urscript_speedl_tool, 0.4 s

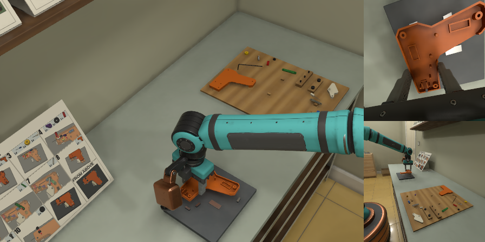R -2 991 687, 1 100 0, 75 -1 -66, 51. Camera 1060, -3 73 69, 100 4 0

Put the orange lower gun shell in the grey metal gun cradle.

speedl(in_tool([-0.002, 0.010, 0.045, 0.02, 0.00, -0.02]), a=5)
rq_move(151)
